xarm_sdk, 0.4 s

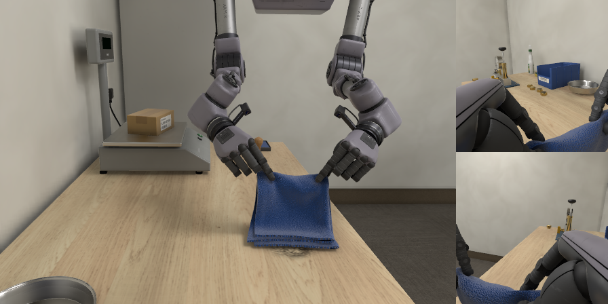R 565 -66 118, 18 63 -75, 94 11 32, 2, tips 16 31 124, 21 50 125, 5 45 63, -12 43 55, -28 40 51. L 563 48 119, 20 -62 -76, -94 9 -32, 2, tips 15 -30 125, 21 -49 125, 5 -45 63, -12 -43 56, -28 -40 51. Base. Camera 1278 -88 367, -96 -8 -27, -9 100 2
right.set_servo_cartesian([565.2, -65.6, 118.2, 156.8, -35.0, 110.6])
right.set_gripper_position(15)
right.move_thumb(15.8, 30.8, 124.0)
right.move_index(20.7, 50.2, 125.4)
right.move_middle(5.0, 44.8, 63.0)
right.move_ring(-11.8, 42.7, 55.4)
right.move_little(-27.7, 40.1, 50.7)
left.set_servo_cartesian([562.7, 47.7, 118.7, -156.9, -34.6, -108.8])
left.set_gripper_position(17)
left.move_thumb(15.2, -29.9, 124.6)
left.move_index(20.6, -49.0, 125.2)
left.move_middle(5.0, -44.7, 62.6)
left.move_ring(-11.8, -43.3, 55.5)
left.move_little(-27.7, -40.1, 51.0)
base.move(0.0, 0.0, 0.0)

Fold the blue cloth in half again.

right.set_servo_cartesian([511.4, -66.6, 67.1, 159.1, -35.8, 109.2])
right.set_gripper_position(0)
right.move_thumb(16.1, 43.0, 120.7)
right.move_index(19.6, 36.8, 119.5)
right.move_middle(5.0, 44.8, 62.9)
right.move_ring(-11.5, 41.9, 56.0)
right.move_little(-27.4, 39.8, 50.8)
left.set_servo_cartesian([509.6, 47.3, 67.9, -158.7, -35.5, -108.0])
left.set_gripper_position(0)
left.move_thumb(16.0, -43.1, 120.7)
left.move_index(19.5, -35.2, 118.9)
left.move_ring(-11.6, -43.4, 55.5)
left.move_little(-27.6, -40.2, 51.0)
base.move(0.1, 0.2, 0.0)
